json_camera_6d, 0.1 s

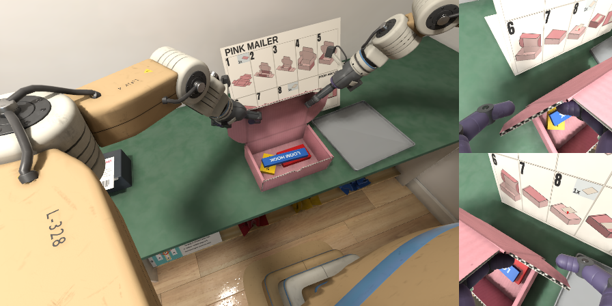R 253 -157 636, -43 38 82, 68 -46 57, 46, tips 0 -32 130, 0 31 130. L 35 -85 608, 36 11 93, 93 -7 -35, 46, tips 0 32 130, 0 -31 130. Base. Camera 610, -7 -56 -83
{"right": {"position": [0.253, -0.157, 0.636], "rotation": [-0.596, -0.801, 0.054, 0.677, -0.465, 0.571], "gripper": 0.046, "thumb": [0.000, -0.032, 0.130], "index": [0.000, 0.031, 0.130]}, "left": {"position": [0.035, -0.085, 0.608], "rotation": [-0.031, -0.991, 0.129, 0.932, -0.075, -0.355], "gripper": 0.046, "thumb": [0.000, 0.032, 0.130], "index": [0.000, -0.031, 0.130]}, "base": [0.000, 0.000, 0.000]}

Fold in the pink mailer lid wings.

{"right": {"position": [0.253, -0.152, 0.632], "rotation": [-0.371, -0.922, 0.109, 0.854, -0.292, 0.431], "gripper": 0.047, "thumb": [0.000, -0.032, 0.130], "index": [0.000, 0.031, 0.130]}, "left": {"position": [0.039, -0.083, 0.605], "rotation": [-0.287, -0.950, 0.122, 0.933, -0.306, -0.188], "gripper": 0.046, "thumb": [0.000, 0.032, 0.130], "index": [0.000, -0.031, 0.130]}, "base": [0.000, 0.000, 0.000]}
